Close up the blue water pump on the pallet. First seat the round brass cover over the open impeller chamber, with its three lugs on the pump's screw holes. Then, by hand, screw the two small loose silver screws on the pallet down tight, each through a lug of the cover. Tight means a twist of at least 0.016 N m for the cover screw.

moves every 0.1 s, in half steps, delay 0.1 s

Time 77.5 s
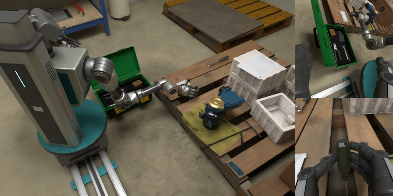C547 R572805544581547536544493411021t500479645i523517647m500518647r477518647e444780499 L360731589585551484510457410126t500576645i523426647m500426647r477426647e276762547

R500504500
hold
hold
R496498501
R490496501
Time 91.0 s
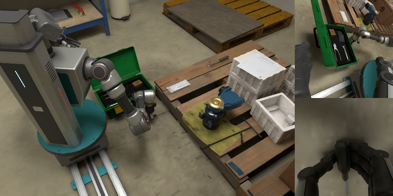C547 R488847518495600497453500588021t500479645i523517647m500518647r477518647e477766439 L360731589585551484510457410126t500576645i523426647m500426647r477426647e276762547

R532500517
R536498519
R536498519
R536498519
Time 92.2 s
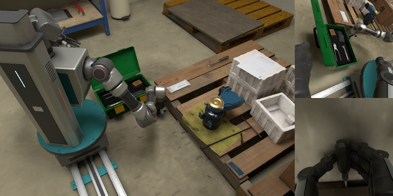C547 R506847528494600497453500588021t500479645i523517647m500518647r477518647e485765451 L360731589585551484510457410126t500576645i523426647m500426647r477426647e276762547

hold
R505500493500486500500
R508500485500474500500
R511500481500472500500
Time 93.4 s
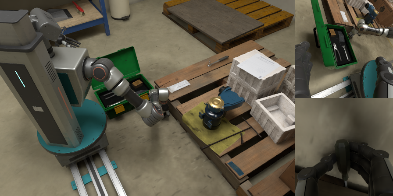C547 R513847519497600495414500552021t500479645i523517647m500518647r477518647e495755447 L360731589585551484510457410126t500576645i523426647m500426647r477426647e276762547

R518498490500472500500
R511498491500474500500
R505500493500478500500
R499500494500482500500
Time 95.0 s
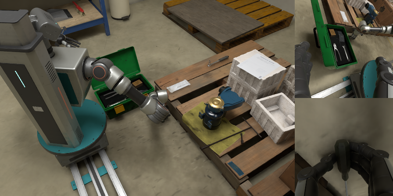C547 R512847514500600494400500500021t500479645i523517647m500518647r477518647e501747444 L360731589585551484510457410126t500576645i523426647m500426647r477426647e276762547

R501498492500482500500
R501498496500490500500
hold
hold
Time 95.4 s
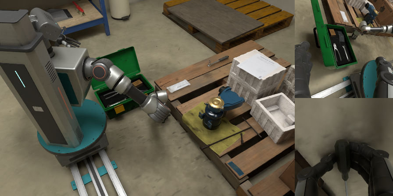C547 R512847513501600494401500490021t500479645i523517647m500518647r477518647e503744444 L360731589585551484510457410126t500576645i523426647m500426647r477426647e276762547

R499500504500486500500
R497500508500474500500
R497498508500470500500
R499500506500468500500
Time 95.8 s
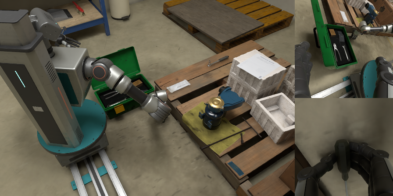C547 R511847514502600494403500474021t500479645i523517647m500518647r477518647e505743446 L360731589585551484510457410126t500576645i523426647m500426647r477426647e276762547

R502500502500466500500
R504498501500466500500e510490503
R504498499500468500500
R505500497500468500500
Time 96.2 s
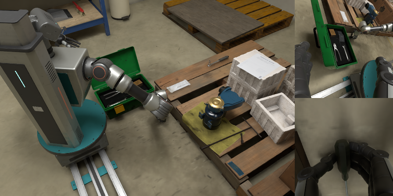C547 R512847515503600495412500453021t500479645i523517647m500518647r477518647e506741447 L360731589585551484510457410126t500576645i523426647m500426647r477426647e276762547

R506500497500466500500
R507500495500466500500
R505500493500468502500
R503498492500470502500
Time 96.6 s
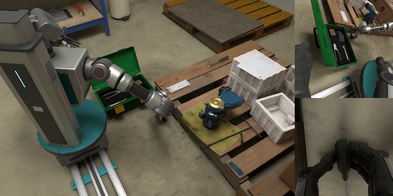C547 R513847513504600495428500430021t500479645i523517647m500518647r477518647e510737448 L360731589585551484510457410126t500576645i523426647m500426647r477426647e276762548

R501498490500474500500
R500500486500476500500
R500500488502476500500
R500498488500478500500
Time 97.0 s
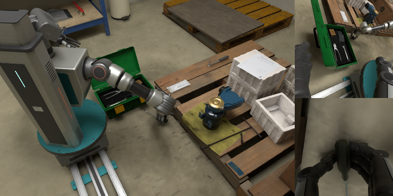C547 R513847511505600497443500418021t500479645i523517647m500518647r477518647e512733448 L360731589585551484510457410126t500576645i523426647m500426647r477426647e276762547

R499498492500486500500
R498500498
R500500500
hold
hold
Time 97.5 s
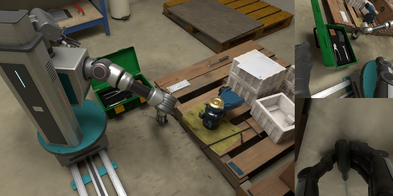C547 R513847510505600497449500414021t500479645i523517647m500518647r477518647e512732448 L360731589585551484510457410126t500576645i523426647m500426647r477426647e276762547

R503500494500492500500i500488496m500489497
R504500486500484500500
R504498482500482500500
R503498482500482500500e503486492
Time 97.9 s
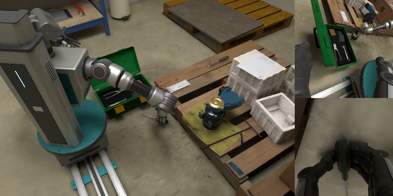C547 R514847508506600498455500411021t500479645i523518647m500518647r477518647e513730448 L360731589585551484510457410126t500576645i523426647m500426647r477426647e276762547

R503500482500482500500
R503500482500482500500
R505500480500484500500
R503500478500486500500
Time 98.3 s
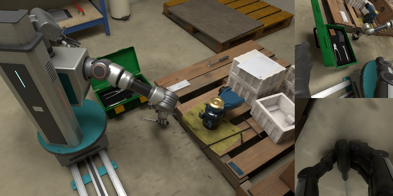C547 R515847504506600498468500405021t500479645i523518647m500518647r477518647e514727447 L360731589585551484510457410126t500576645i523426647m500426647r477426647e276762547

R503500478500486500500
R503498478500486500500
R502500474500488500500
R502500474500490500500
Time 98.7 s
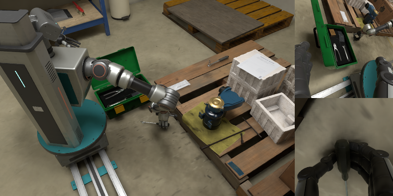C547 R515847498506600499479500402021t500479645i523518647m500518647r477518647e516722446 L360731589585551484510457410126t500576645i523426647m500426647r477426647e276762547

R500500474500492500500
R498498473500492500500
R498500484
R501500494
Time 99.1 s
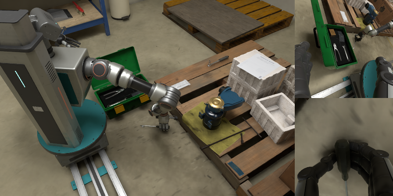C547 R515847494506600499484500401021t500479645i523518647m500518647r477518647e517719445 L360731589585551484510457410126t500576645i523426647m500426647r477426647e276762547

hold
hold
R500494500
R500490500
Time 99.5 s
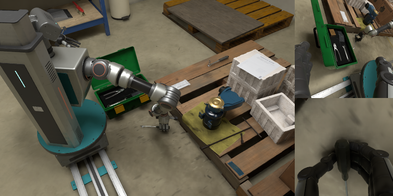C547 R515847493506600499484500401021t500479645i523518647m500518647r477518647e517719445 L360731589585551484510457410126t500576645i523426647m500426647r477426647e276762547

R499490494
R498494488
R498496486
R498498486
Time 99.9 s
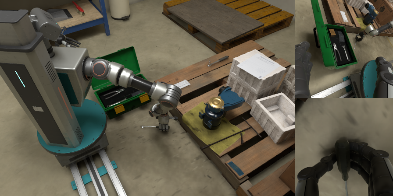C547 R515845491506600499484500401021t500479645i523518647m500518647r477518647e518716445 L360731589585551484510457410126t500576645i523426647m500426647r477426647e276762547

R498500486
R498502488
hold
hold
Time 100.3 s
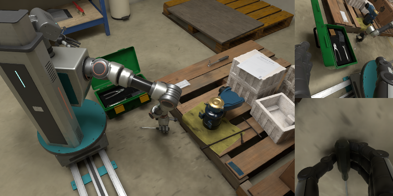C547 R514846489506600499484500401021t500479645i523518647m500518647r477518647e518715445 L360731589585551484510457410126t500576645i523426647m500426647r477426647e276762547

hold
R502478498
R502458498
R505454497
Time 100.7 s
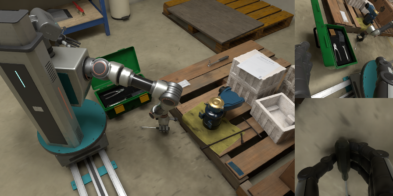C547 R515842488506600499484501401021t500479645i523518647m500518647r477518647e519712446 L360731589585551484510457410126t500576645i523426647m500426647r477426647e276762547

R505460497500500500500e529426581
R500462498502500500500e527420625
R499462494500500502500e520428618
R500458484497510504500e506440572 Le500500500
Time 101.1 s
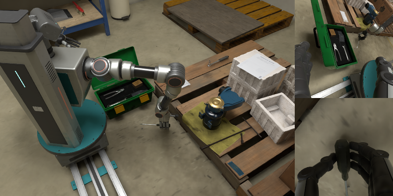C547 R515833488507600500484501401021t500479645i523518647m500518647r477518647e525696463 L360731589585551484510457410126t500576645i523426647m500426647r477426647e276762547

R509446477501530504500e500436528 Le500498500
R514440470503546505500e496434501
R515442464501556504500e494438485
R513444465501564504500
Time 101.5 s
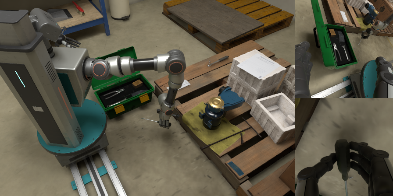C547 R517822482504600500460502408021t500479645i523518647m500518647r477518647e525683472 L360731589585551484510457410126t500576645i523426647m500426647r477426647e276762548

R510448469503566505500
R510452471501566504500
R510452471502566502500
R510450471502566502500
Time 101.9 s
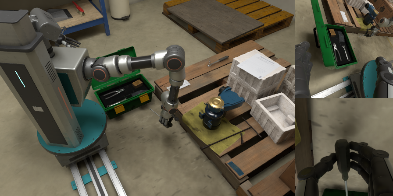C547 R519809475502600500417502444021t500479645i523518647m500518647r477518647e522668462 L360731589585551484510457410126t500576645i523426647m500426647r477426647e276762547

R512450471501566504500
R512450471499566504500m500488495
R512446469500566502500
R511444467500564500500
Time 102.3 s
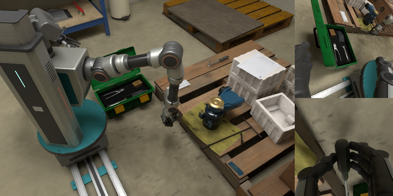C547 R521799469500600500401500485021t500479645i523518647m500518647r477518647e519660455 L360731589585551484510457410126t500576645i523426647m500426647r477426647e276762547

R510448469500552500500
R510456475500538500500
R506474485500522500500
hold
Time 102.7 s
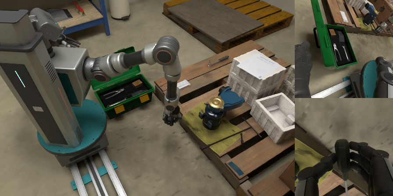C547 R524788463500600501402500522021t500479645i523518647m500518647r477518647e512648449 L360731589585551484509457410126t500576645i523426647m500426647r477426647e276762547

hold
hold
B499499499
B494496496
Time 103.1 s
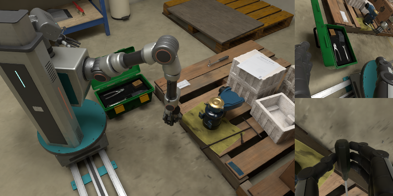C547 R524789463500600500403500522021t500479645i523518647m500518647r477518647e512648449 L360731589585551484510457410126t500576645i523426647m500426647r477426647e276762547

B484489491
B474479484
B465471478
B458467474
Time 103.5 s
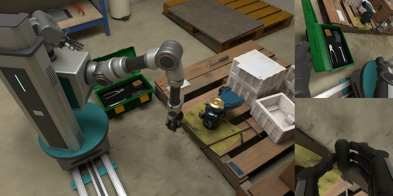C547 R530789444500600500404500527021t500479645i523518647m500518647r477518647e517648431 L372731578584551480505456410126t500576645i523426647m500426647r477426647e286762540

B455462471
B455459469
B456460470
B460462473
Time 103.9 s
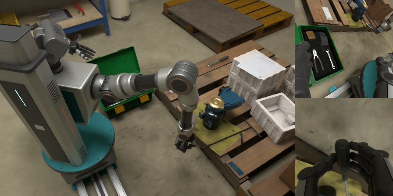C547 R540789411500600501406500534021t500479645i523518647m500518647r477518647e525648404 L393731557582551474498457410126t500576645i523426647m500426647r477426647e302762528

B467466477
B475473481
B484482487
B493492494
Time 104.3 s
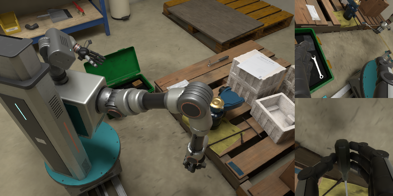C547 R547789384500600501409500540021t500479645i523518647m500518647r477518647e532648374 L411731539580551468492457410126t500576645i523426647m500426647r477426647e319762515

hold
hold
hold
hold
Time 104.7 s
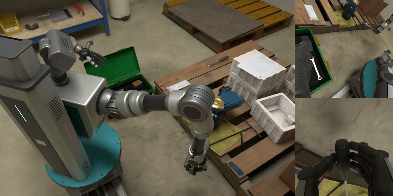C547 R547789382500600500409500541021t500479645i523518647m500518647r477518647e533648371 L412731538580551468492457410126t500576645i523426647m500426647r477426647e321762514

hold
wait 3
Re499506492
hold
Re496506485
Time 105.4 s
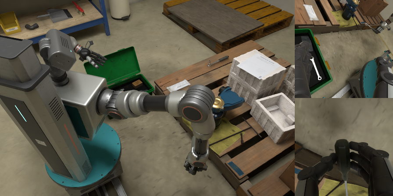C547 R548789382501600500409500541021t500479645i523518647m500518647r477518647e533648370 L412731538580551468492457410126t500576645i523426647m500426647r477426647e321762513

Re493508481
Re491506479
R525502510500506502500
R567504526500516500500e515522506
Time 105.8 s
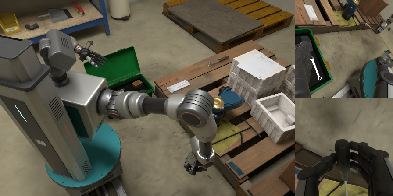C547 R548789382500600501409500541021t500479645i523518647m500518647r477518647e532650366 L412731538580551468492457410126t500576645i523426647m500426647r477426647e321762513

R592508537500524500500
R597506540500528500500
R597506540500532500500
R597506540500534500500
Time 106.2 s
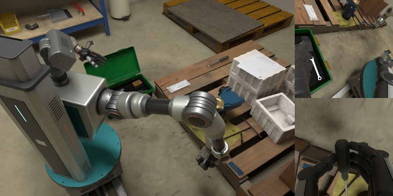C547 R568790390500600500418499558021t500479645i523518647m500518647r477518647e537655370 L412731538580551468492457410126t500576645i523426647m500426647r477426647e321762513

R597506540500534500500
R598508538500534498500
R598508538500532498500
R597506540498530498500
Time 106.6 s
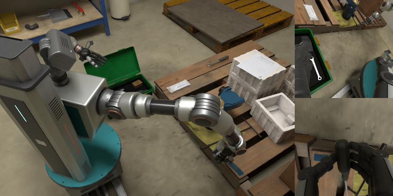C547 R592792400499600501438499579021t500479645i523518647m500518647r477518647e545668378 L412731538580551468492457410126t500576645i523426647m500426647r477426647e321762513

R597510540498526498500
R595516542500520498500
R588532537500512498500
R577552529e498668512
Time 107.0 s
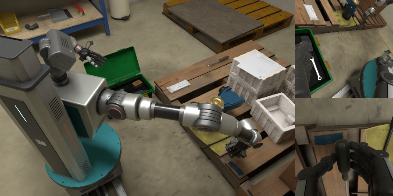C547 R610795408499600500450499587021t500479645i523518647m500518647r477518647e549683382 L412731538580551468492457410126t500576645i523426647m500426647r477426647e321762513

R554570518e493658535
R530574518
R516560512
R511544510
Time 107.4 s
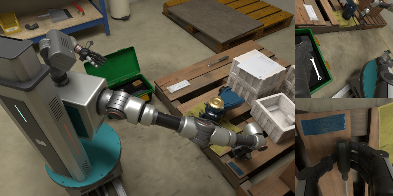C547 R620809411499600501452499588021t500479645i523518647m500518647r477518647e548715389 L412731538580551468492457410126t500576645i523426647m500426647r477426647e322762514

R507524507
R505508505
hold
hold
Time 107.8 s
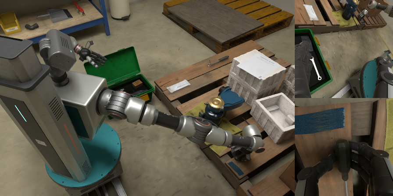C547 R621814412500600500451499587021t500479645i523518647m500518647r477517647e547722396 L412731538580551468492457410126t500576645i523426647m500426647r477426647e322762513

hold
hold
R500500500
R500500502
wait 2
Rt500521491m500489497r500488496
Rt500511496i500494498m500495498r500494498
Rt500499500i500500501m500500499r500500501
Ri500501500m500501500r500501500
Rt500499500i500502500m500502500r500502500
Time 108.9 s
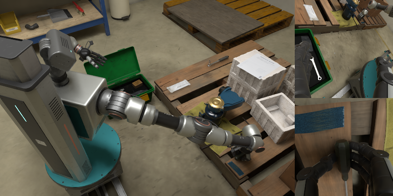C547 R621813412500600500451500587024t500477645i523519648m500519647r477519647e547722396 L412731538580551468492457410126t500576645i523426647m500426647r477426647e322762513

Rt500499500i500502499m500502500r500502499
Rt500497500i500503500m500503500r500503500
Rt500491500i500510500m500509500r500509500
Ri500509500
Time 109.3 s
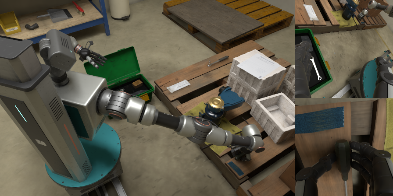C547 R621814412500600500451500587032t500473645i523523647m500523647r477523647e547722396 L412731538580551468492457410126t500576645i523426647m500426647r477426647e322762513

Rt500496500
hold
hold
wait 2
R500490500500502500500
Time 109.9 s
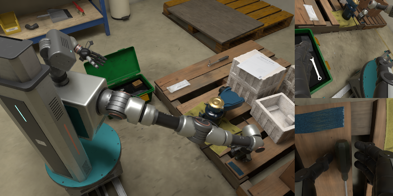C547 R621814412500600500451500587042t500469645i523529647m500529647r477529647e547722396 L412731538580551468492457410126t500576645i523426647m500426647r477426647e322762513

R500478500
R498462500
R500454502
R500468502
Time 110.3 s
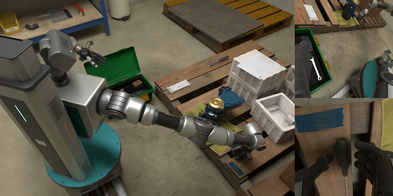C547 R621809412500600500452500588042t500469645i523530647m500529647r477529647e548717392 L412731538580551468492457410126t500576645i523426647m500426647r477426647e322762513

R500490500
hold
hold
R482464487
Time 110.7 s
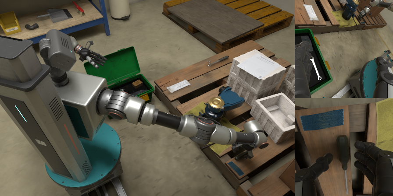C547 R621805412500600500452500588042t500469645i523530647m500529647r477529647e548714390 L412731538580551468492457410126t500576645i523426647m500426647r477426647e322762513

R459432478
R439424477500498500500
R424444479e495336493
R413462476
